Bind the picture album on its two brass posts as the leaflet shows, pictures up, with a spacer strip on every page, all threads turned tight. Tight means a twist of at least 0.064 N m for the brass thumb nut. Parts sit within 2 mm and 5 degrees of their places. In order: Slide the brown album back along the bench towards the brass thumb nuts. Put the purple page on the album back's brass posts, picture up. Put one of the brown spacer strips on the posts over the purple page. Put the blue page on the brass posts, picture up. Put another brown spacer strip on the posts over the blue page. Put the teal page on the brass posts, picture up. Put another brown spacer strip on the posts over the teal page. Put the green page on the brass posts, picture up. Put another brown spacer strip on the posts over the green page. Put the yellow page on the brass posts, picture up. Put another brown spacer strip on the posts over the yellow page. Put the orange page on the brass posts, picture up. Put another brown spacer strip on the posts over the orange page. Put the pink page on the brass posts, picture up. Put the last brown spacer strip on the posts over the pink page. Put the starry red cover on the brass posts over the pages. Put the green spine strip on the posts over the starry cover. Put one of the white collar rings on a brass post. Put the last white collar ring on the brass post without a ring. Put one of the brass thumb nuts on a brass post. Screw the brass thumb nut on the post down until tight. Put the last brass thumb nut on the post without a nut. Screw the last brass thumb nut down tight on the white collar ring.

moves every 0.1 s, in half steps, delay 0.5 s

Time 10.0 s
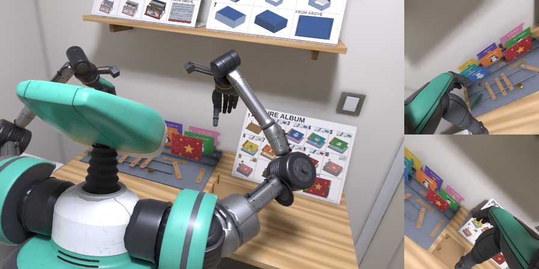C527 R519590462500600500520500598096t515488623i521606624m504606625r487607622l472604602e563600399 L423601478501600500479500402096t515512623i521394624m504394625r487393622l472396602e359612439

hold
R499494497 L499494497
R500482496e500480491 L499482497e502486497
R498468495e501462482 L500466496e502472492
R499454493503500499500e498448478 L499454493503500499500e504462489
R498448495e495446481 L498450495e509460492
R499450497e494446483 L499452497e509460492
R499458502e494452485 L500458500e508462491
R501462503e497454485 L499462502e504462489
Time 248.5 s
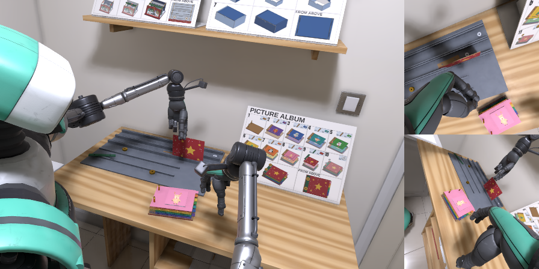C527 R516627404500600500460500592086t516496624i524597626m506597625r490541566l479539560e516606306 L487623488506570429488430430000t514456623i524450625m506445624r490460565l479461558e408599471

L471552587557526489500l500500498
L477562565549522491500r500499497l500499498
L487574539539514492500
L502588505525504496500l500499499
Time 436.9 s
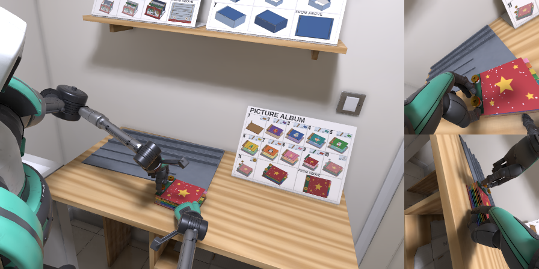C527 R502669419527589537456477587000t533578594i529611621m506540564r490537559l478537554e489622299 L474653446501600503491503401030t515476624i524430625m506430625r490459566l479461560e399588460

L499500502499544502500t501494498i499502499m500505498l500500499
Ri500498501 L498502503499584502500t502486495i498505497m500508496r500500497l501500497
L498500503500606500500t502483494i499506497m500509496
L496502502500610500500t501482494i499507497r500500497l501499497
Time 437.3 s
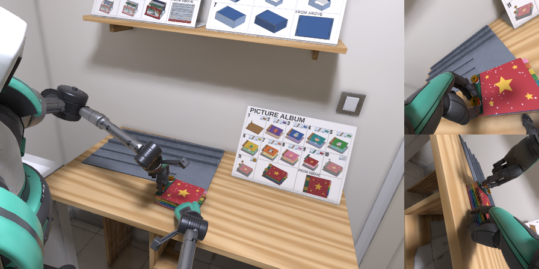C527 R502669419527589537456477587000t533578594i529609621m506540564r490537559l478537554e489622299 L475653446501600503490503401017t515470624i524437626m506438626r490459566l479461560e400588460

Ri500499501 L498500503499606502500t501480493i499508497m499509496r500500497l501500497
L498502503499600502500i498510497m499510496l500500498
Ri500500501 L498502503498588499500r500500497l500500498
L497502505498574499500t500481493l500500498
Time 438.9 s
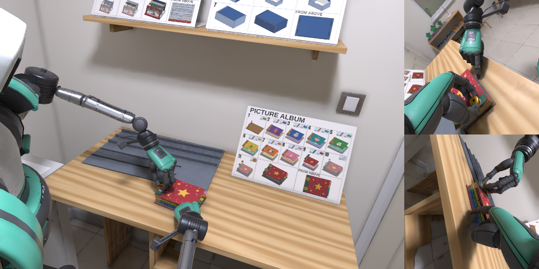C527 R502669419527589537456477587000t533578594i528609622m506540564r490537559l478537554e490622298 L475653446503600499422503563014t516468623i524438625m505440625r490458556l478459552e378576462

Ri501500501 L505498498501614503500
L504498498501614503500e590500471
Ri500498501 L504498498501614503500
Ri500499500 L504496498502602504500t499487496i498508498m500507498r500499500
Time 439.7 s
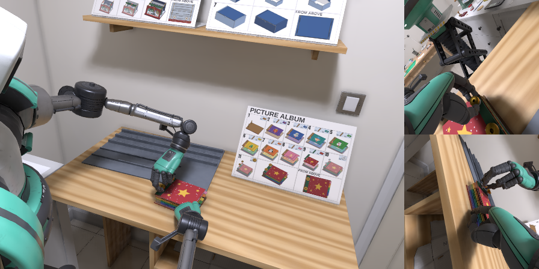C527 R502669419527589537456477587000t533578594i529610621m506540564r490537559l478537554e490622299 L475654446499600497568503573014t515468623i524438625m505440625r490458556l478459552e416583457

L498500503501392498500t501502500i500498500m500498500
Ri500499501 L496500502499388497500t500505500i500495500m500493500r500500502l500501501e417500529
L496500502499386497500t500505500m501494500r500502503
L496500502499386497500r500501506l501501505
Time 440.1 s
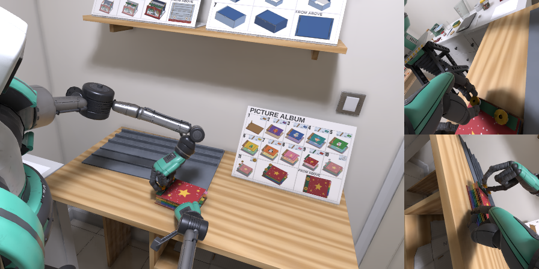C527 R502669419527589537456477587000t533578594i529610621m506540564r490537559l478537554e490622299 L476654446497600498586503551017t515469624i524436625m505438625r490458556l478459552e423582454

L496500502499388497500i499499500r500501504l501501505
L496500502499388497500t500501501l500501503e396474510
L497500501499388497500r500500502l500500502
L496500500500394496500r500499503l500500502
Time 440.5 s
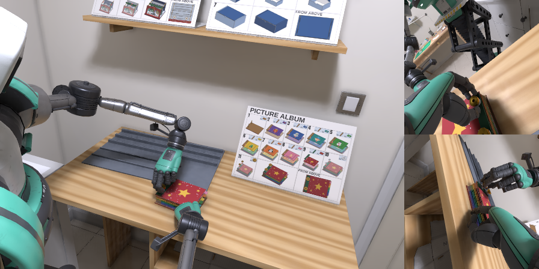C527 R502669419527589537456477587000t533578594i529610621m506540564r490537559l478537554e490622298 L476654446499600497525503597025t515473624i524432625m505433625r490459558l478459552e411583459

Ri501500500 L497498498500412496500r500500502
L498498496500428496500r500500502l501500502
L499498497499436497500
L499498497499438497500
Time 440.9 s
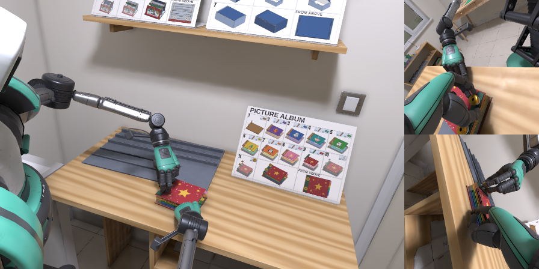C527 R502669419527589537456477587000t533578594i529609622m506540564r490537559l478537554e489622298 L475654447500600498446502584030t515476624i523430625m506431625r490460562l478461557e390580462

L499500497501438498500
L499500497501440498500
L501498498501438498500
Ri500500499 L501498498500428500500
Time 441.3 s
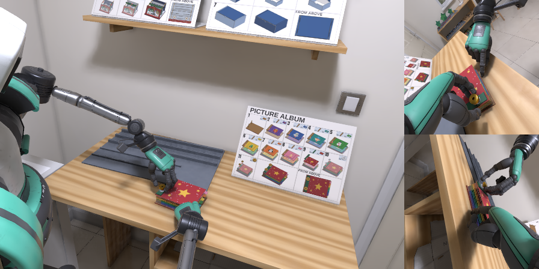C527 R502669419527589537456477587000t533578594i529610622m506540564r490537559l478537554e490622298 L475654447503600499407503537030t515476625i523430625m506431625r490460565l479461559e375575461

L503498499501414498500
L503498499502402497500
Ri500499500 L504498498501394498500
L502498497500388500500
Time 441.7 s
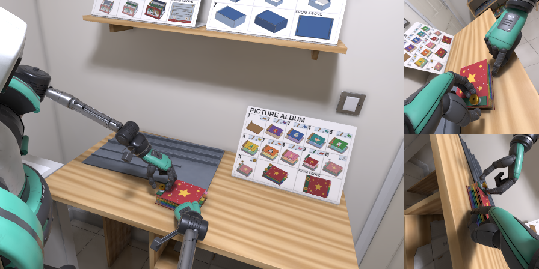C527 R502669419527589537456477587000t533578594i529610622m506540564r490537559l478537554e490622298 L474654446503600500400503493030t515476625i523430625m506431625r490460566l479461560e371575461

Ri500498501 L503498495502386501500e611546494
L501498494503408502500
L502498497502452504500
L498500499
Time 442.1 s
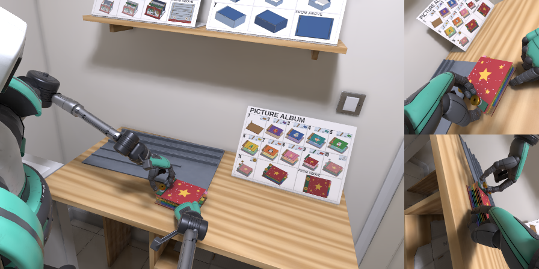C527 R502669419527589537456477587000t533578594i529610621m506540564r490537559l478537554e490622299 L475654446503600501425503434030t515476625i523430625m506431625r490460566l479461560e377579461

Ri500499501
hold
hold
L503500499t500496500i500502500m500502500
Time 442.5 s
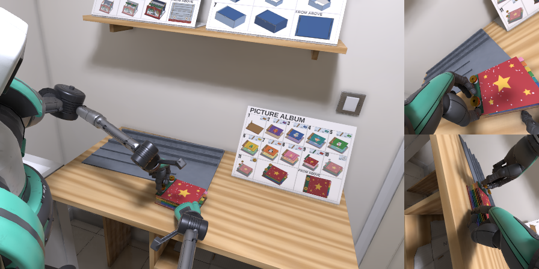C527 R502669419527589537456477587000t533578594i529610621m506540564r490537559l478537554e490622299 L475653446502600503486503401030t515476625i523430625m506431625r490460566l479461560e397588460

L504500500t500491500i500507500m500508500
Lt500491500i500512500m500512500
L499500502500510500500m500505500
L499500502500548500500t500498499i500500499m500501499
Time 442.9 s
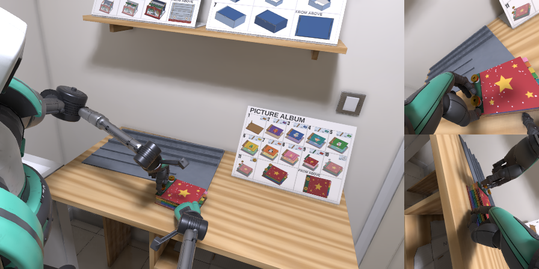C527 R502669419527589537456477587000t533578594i529609622m506540564r490537559l478537554e490622299 L475653446500600503488503401030t515476625i523430625m506431625r490460566l479461560e399589460

Ri501500500 L499502502500586500500t501488496i499502498m500504497r500500499l500500499e421460513
L496502502499606502500t502480493i499505497m500508496r500500497l500500497
L497500505499610502500t502475491i499509497m500510496
L497500505500606500500i499510497r500500497l501500497
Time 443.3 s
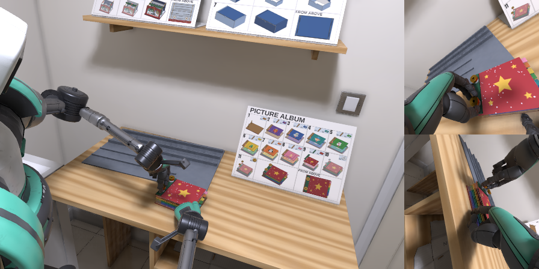C527 R502669419527589537456477587000t533578594i529610622m506540564r490537559l478537554e490622298 L475653446500600503488503401017t515470625i524437626m506438626r490460566l479461560e400589460

L497502505498600499500t501477492r500500497
L499502506497586501500t501478492l501499498
L499502506498572499500i497510497m499510496r500500497l500500498
L500502504500564500500
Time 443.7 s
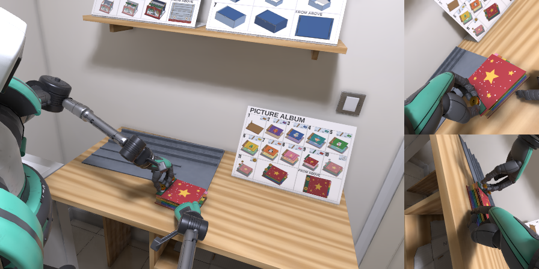C527 R502669419527589537456477587000t533578594i529610621m506540564r490537559l478537554e490622298 L475654446501600502432503427015t516468624i524437625m506438625r490460564l479461558e386582462

L502502505500560500500m500510496r500499497l500500498
L502502505500562500500
L502502505497562501500
Ri500499500 L502502505497562501500t500479492i498511496r500499498l500499499
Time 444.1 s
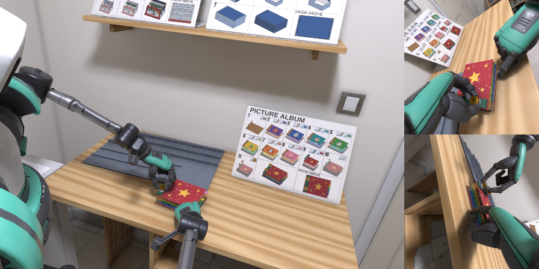C527 R502669419527589537456477587000t533578594i529610621m506540564r490537559l478537554e490622298 L475654446502600500401502486014t516467624i525437625m506438625r490460561l479460555e373576461

L502502504499570502500e540508507
L502502504500590500500
L503502502499606502500t499479492r499499499l500499499
L504500500499612502500
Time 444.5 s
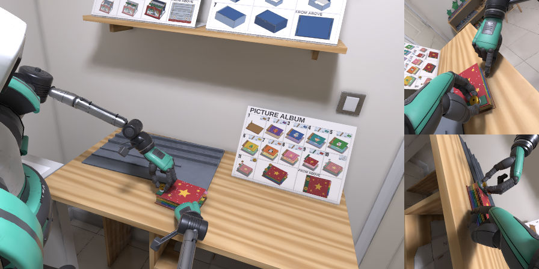C527 R502669419527589537456477587000t533578594i529610621m506540564r490537559l478537554e490622298 L475653446503600500405503531014t516467624i524437625m506438625r490459558l479460553e373575461

L504500500499614502500e608520492
L505500498499614502500
L504498498501614503500
L504498498501614503500e601502472
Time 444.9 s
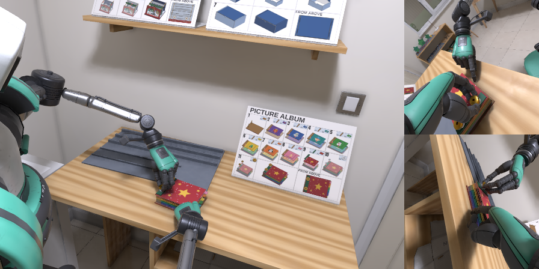C527 R502669419527589537456477587000t533578594i529610621m506540564r490537559l478537554e489622299 L475653447502600498438503579014t516466624i524436625m506438625r490458556l478459552e382578462

L502498497500614504500
Ri500500501 L502496497502614504500
L502496497501596503500t500487496i499507498m500506497
L502496497501550503500t500498500i500501500m500501500
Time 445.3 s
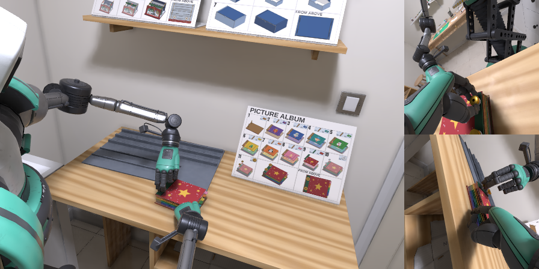C527 R502669419527589537456477587000t533578594i529610621m506540564r490537559l478537554e490622299 L476654447501600496516503599014t516466624i524437625m506438625r490458556l478458551e403582461

Ri500501499 L500498500502496501500t500501500i500499500m500499500e507494499
L499500502502442501500t500501500i500498500m500499500e478498511
L498500503500404500500t500501500i500498500m500499500
Ri500499500 L498502503499390497500t500502500i499498500m500498500
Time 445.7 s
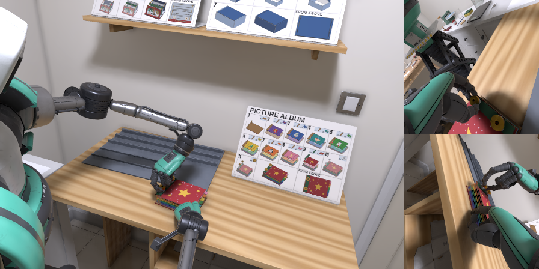C527 R502669419527589537456477587000t533578594i529610622m506540564r490537559l478537554e490622299 L476654446498600498583503555014t515466624i524437625m506438625r490458556l478458551e421583455

L496500502499388497500t500507500i500494500m500494500r500501502l500501502e414498530
L496500502499386497500i500495500m500494499r500501503l501502503
Ri500499501 L496500502499386497500i500497500m500497499r500502507l501502505
L495500502499388497500i500501500e390482516
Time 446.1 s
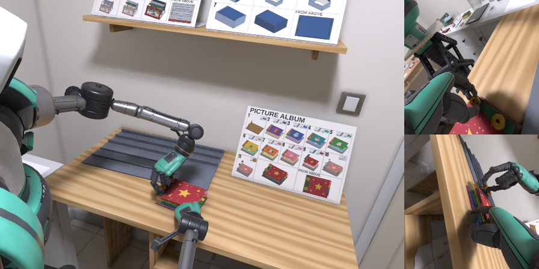C527 R502669419527589537456477587000t533578594i529611621m506540564r490537559l478537554e490622298 L476654446497600498574503567019t515469625i524434625m506436626r490458556l478458551e422582455

Ri500498501 L496500500499388497500
L496500500499386497500r500499503l500500502
Ri501499500 L496500500499394497500r500500502
L498498499500414496500r500500502l500500502
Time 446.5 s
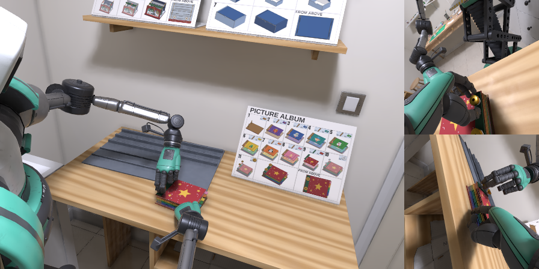C527 R502669419527589537456477587000t533578594i529610621m506540564r490537559l478537554e490622299 L476654447500600497500503600031t515475625i524429625m506430625r490459558l478460554e405583460

L499500497500430496500
L499500497499436497500r500500501l501500501
L498500496501440498500
L499498497501440498500
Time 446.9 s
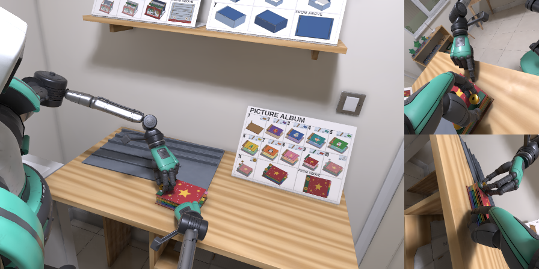C527 R502669419527589537456477587000t533578594i528610622m506540564r490537559l478537554e490622299 L475654447501600498427502568031t515476625i524430625m506430625r490460564l478461557e384578462

Ri500498501 L499498497501438498500
L501498498501436498500
L501500498501426498500
L503498499501414498500
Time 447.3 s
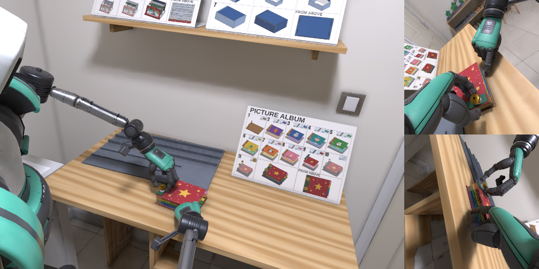C527 R502669419527589537456477587000t533578594i529610621m506540564r490537559l478537554e490622299 L475654447503600499403503522031t515476625i524430625m506430625r490460566l479461559e374575461

L504496498501402498500e562526508
L505498496501394498500
L504498498503390499500
Ri500499500 L502500497502388501500
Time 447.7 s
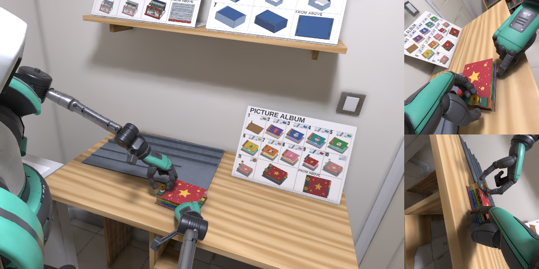C527 R502669419527589537456477587000t533578594i529610622m506540564r490537559l478537554e490622299 L475654446503600501403503477031t515476625i524430625m506430625r490460566l479461559e372576461

L500498496502416501500
L500498496501460503500
hold
hold
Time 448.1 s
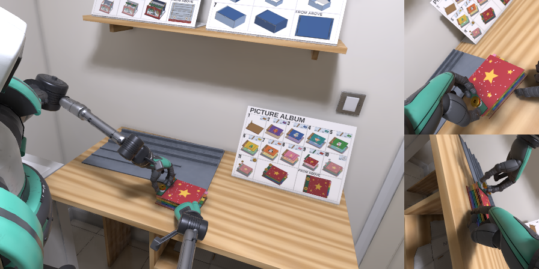C527 R502669419527589537456477587000t533578594i529610622m506540564r490537559l478537554e490622299 L475654446503600502443503418031t515476625i524430625m506430625r490460566l479461559e384581462

hold
hold
Lt500496500i500503500m500503500
Ri500498501 Lt500490500i500509500m500508500
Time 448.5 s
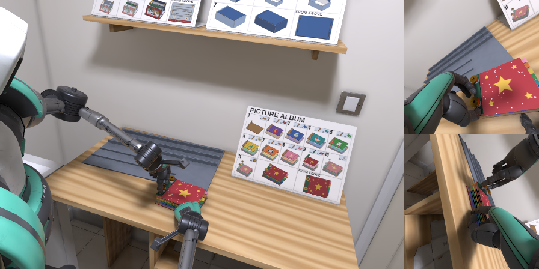C527 R502669419527589537456477587000t533578594i529610621m506540564r490537559l478537554e490622299 L476653446501600503488503401031t515476625i524430625m506430625r490460566l479461559e399589460

L500500500500502500500t500489500i500512500m500511500
L500500500500510500500t500495500i500505500m500510500
L501502503500546500500t500501499i499500499m500505500e460476510
L499502502499586502500t501489496i498506498m500502498r500500499
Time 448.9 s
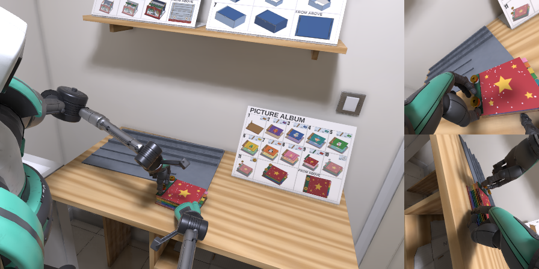C527 R502669419527589537456477587000t533578594i529610621m506540564r490537559l478537554e490622299 L475654446501600503488503401031t515476625i524430625m506430625r490460566l479461559e399589460

L496502502499606502500t502480494i498509498m500504497r500500497l500500498
L496502502500610500500t503473491i498512497m500507496
L497502505500606500500t502475491i498513496m500508496r500500497l501500497
Ri501499500 L497504505499598502500m500509496r500500497
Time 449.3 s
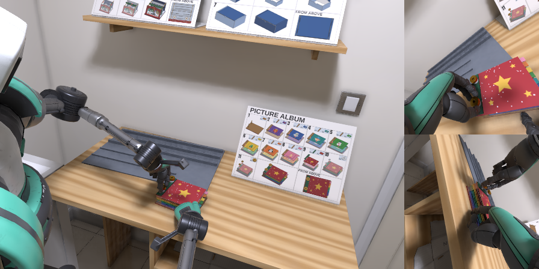C527 R502669419527589537456477587000t533578594i529610621m506540564r490537559l478537554e490622299 L476654446501600503481503402017t515470625i524438626m506439626r490460566l479461559e399589460

L499502506497586501500l501499498
L500502504497572501500t501477492r500500497l500500498
L500504504498564499500
L500504504500560500500r500499497l500500498
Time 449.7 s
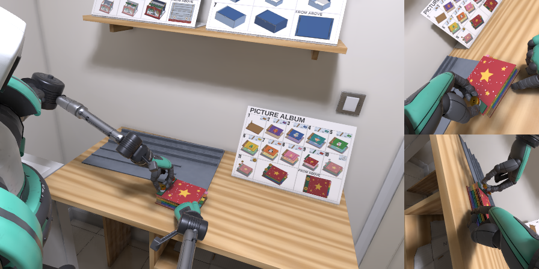C527 R502669419527589537456477587000t533578594i528610622m506540564r490537559l478537554e489622299 L475654446502600502419503442014t516468624i524438626m506439625r490460563l479461557e381580462

L500502504500560500500
L502504505499562502500
L502504505499562502500t500478492r500499498l500499499
L500504504499570502500e542508508
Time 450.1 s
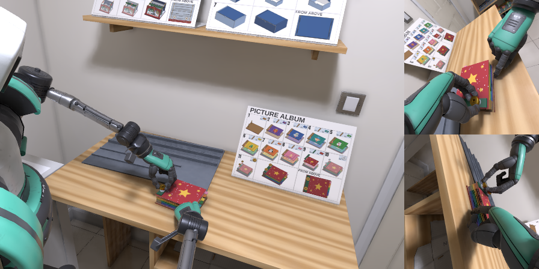C527 R502669419527589537456477587000t533578594i529610621m506540564r490537559l478537554e489622299 L475653446503600500400503498014t516467624i524438626m506439625r490460560l479460554e373576461

L502504504499590502500
L503502502499606502500i497514495r500499499l500499499
L503502502499612502500
L504502500499614502500
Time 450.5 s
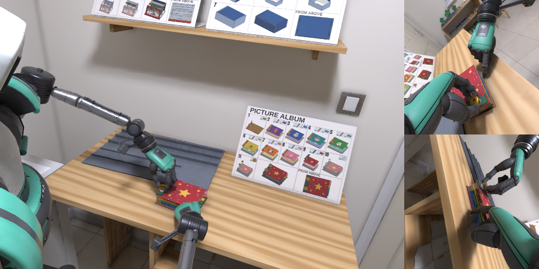C527 R502669419527589537456477587000t533578594i529610621m506540564r490537559l478537554e489622299 L476653446503600499409503542014t516467624i524437626m506439625r490459558l479460553e375576461

L505500498498614503500e616516483
L505500498500614504500
L505500498501614503500
L504498498501614503500e587498469
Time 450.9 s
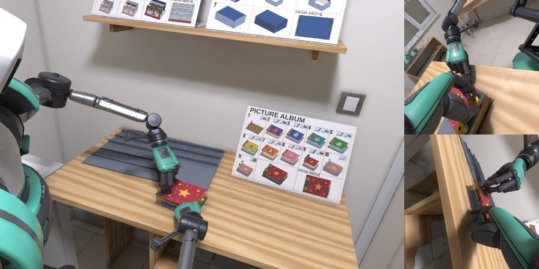C527 R502669419527589537456477587000t533578594i529610621m506540564r490537559l478537554e490622298 L476653446502600497456503590014t515467624i524437626m506439625r490458556l478459551e387579462

L504498498501612503500
Ri500500501 L504498498501594503500t500487496i499509497m500506498
L501498498501552503500t500498500i500501500m500501500
L501498498502498501500t501501500i500499500m500499500
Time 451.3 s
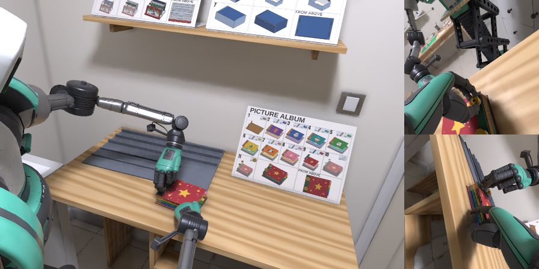C527 R502669419527589537456477587000t533578594i529609621m506540564r490537559l478537554e490622299 L476654446499600496537504593014t515467624i524437626m506439625r490458556l478458551e409583459

Ri500501500 L500500500502442501500t501501500i499498500e481500510
L499500502500406500500t500501499i499498499m500498499
Ri500499500 L498500503501394498500t500502500i499498500m500498500
Ri500499500 L498502503499390497500t500507500i500494500m500492500r500501502l500501502e417500529
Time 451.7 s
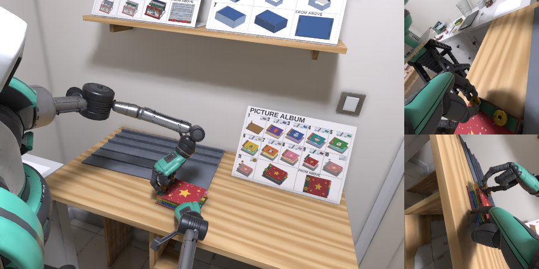C527 R502669419527589537456477587000t533578594i529610622m506540564r490537559l478537554e489622299 L476654446497600498589503545014t514467624i525437626m506438625r490458556l478458551e423583454

L496500502499390497500i500495500m500492500r500501503l501503503
Ri500500499 L496500502499390497500m500495500r500502507l501502505
L496500502499390497500i500500499m500500501l500501503e392484517
Ri500499500 L497500501499390497500l500500502
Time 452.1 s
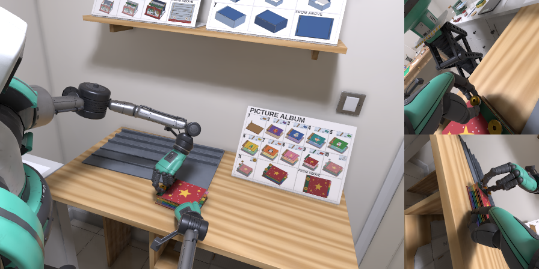C527 R502669419527589537456477587000t533578594i529611622m506540564r490537559l478537554e490622298 L477654446498600497560503580020t514470624i524435626m506436625r490458556l478458551e420583456

Ri500498500 L496500500499390497500m500502500r500499503l500500502
L496500500499396497500r500500502
Ri500498501 L497498498499412497500r500500502l501500502
L498498496500428496500
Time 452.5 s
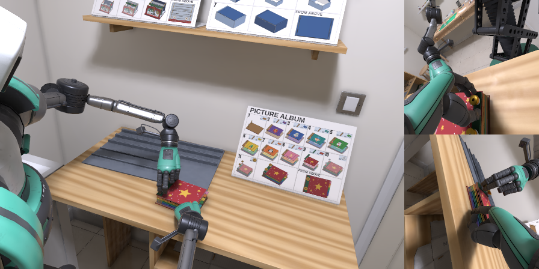C527 R502669419527589537456477587000t533578594i529611621m506540564r490537559l478537554e489622299 L476654447500600498483502599032t514476625i524429626m506428625r490460561l479461555e401582461

L499498497502434497500l500500502
Ri500498501 L499500497501436498500
L499498497499438497500
L499500497499440497500
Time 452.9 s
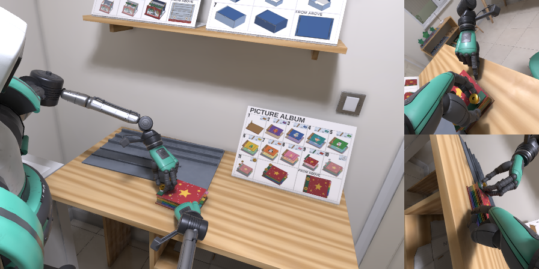C527 R502669419527589537456477587000t533578594i528610621m506540564r490537559l478537554e490622299 L476654447501600498419502559031t514477625i524430625m506430625r490460565l478461558e381578462

L501500498501434498500
Ri501499500 L501498498500424500500
L503496499501414498500
L504498498501404498500
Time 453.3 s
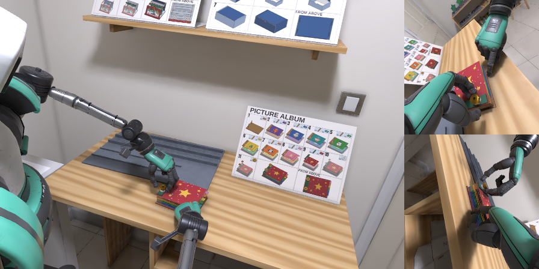C527 R502669419527589537456477587000t533578594i528609621m506540564r490537559l478537554e490622299 L475654446503600500401503514031t514477625i524430625m506430625r490460566l478461560e373575461

L504498498503394499500
L502498497503390499500
L501500494502396501500
L500500496502430501500
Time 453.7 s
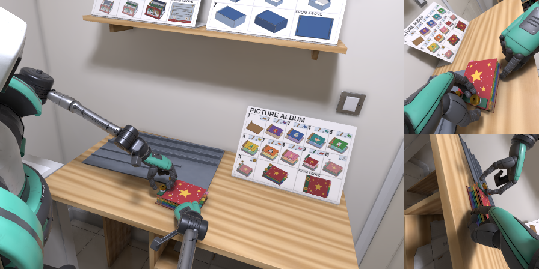C527 R502669419527589537456477587000t533578594i529609621m506540564r490537559l478537554e490622299 L475654446503600500407503464031t514477625i524430625m506430625r490460566l478461560e373577461

Ri500499501
L498500499501494503500
Ri500499501 L498500499
Lt501497500m500502500
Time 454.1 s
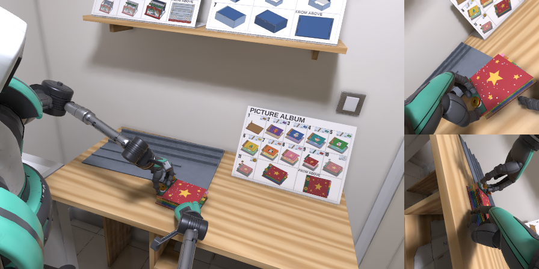C527 R502669419527589537456477587000t533578594i529609621m506540564r490537559l478537554e490622299 L476654446503600502458503409031t514477625i524430625m506430625r490460566l478461560e387585461

L502500501t501491500i500506501m500508500
Ri500501500 L503500499t500488500i500510501m500512500
Ri500501499 Lt500495500i500511500m500505500
Ri501501499 L500500500500502500500t500500499
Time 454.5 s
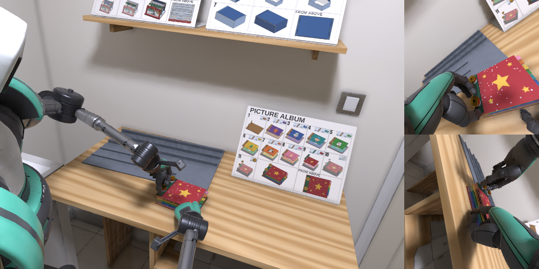C527 R502669419527589537456477587000t533578594i529609622m506540564r490537559l478537554e490622299 L476654445501600503479504402031t514477625i524430625m506430625r490460566l478461560e396590460

Lt501488496i499506498m500506497l501500499
Ri501499500 L500500500500508500500t502478493i498508497m500510496r500500497l501500497
L499500502499538502500t502477492i498509496m500511495e467476509
L498500503499574502500i498510496r500500497l501500497
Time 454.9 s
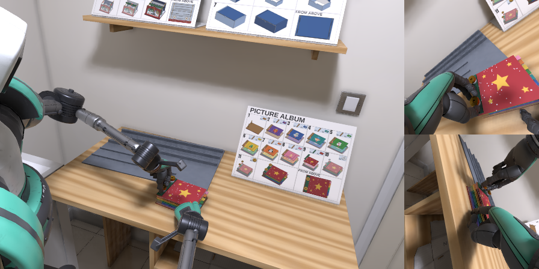C527 R502669419527589537456477587000t533578594i529610622m506540564r490537559l478537554e490622298 L476654446501600504479504402017t515469625i524436626m506438626r490460566l478461560e396590460

L498500503500594500500t502477492r500500497l501500497
Ri500498501 L497502505500600500500t503475490i497511496m499512495
L497502505499600502500t503472489i497513496m499513495r499500497l500500498
L497502505499596502500t503471488i497514495m499513494r499500497l500500498
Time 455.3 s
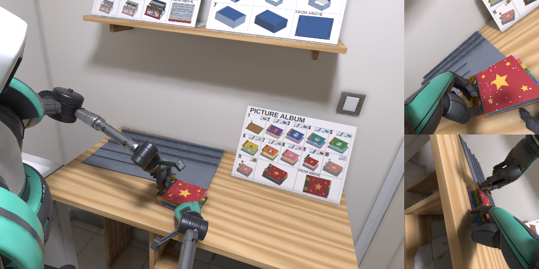C527 R502669419527589537456477587000t533578594i529611621m506540564r490537559l478537554e490622299 L476654446501600503472503404014t515468624i524439626m506439625r491460564l479461558e396590460

L497502505498586499500t502472489
L500502504498572499500t501473489r500499498l500499498
L500502504500564500500t501475490i497514495
L500504504500562500500m500512495l500499499
